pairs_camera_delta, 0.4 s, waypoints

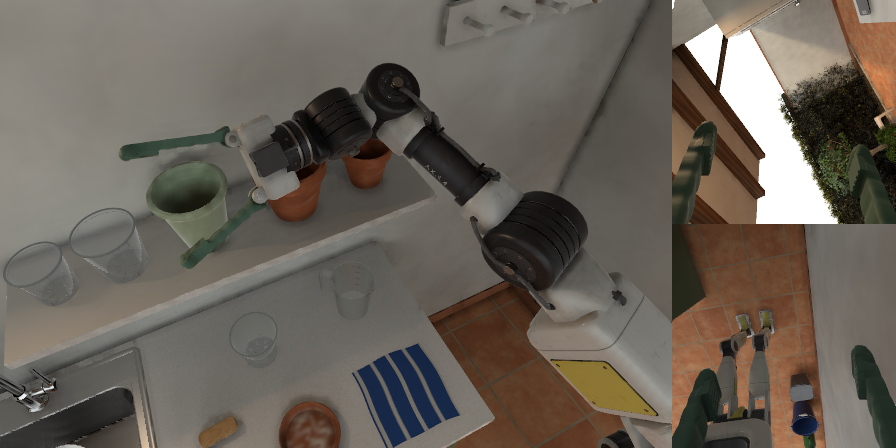R 864 -190 989, 12 75 66, 91 -35 24, 124. L -204 -19 503, -82 46 -32, 39 88 28, 124. Camera 1148, -5 -64 -77

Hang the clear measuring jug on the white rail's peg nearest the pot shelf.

R: position x=+0 y=+0 z=+0 | L: position x=+11 y=+22 z=-2 rotation rx=+1.6 ry=-5.1 rz=-3.7
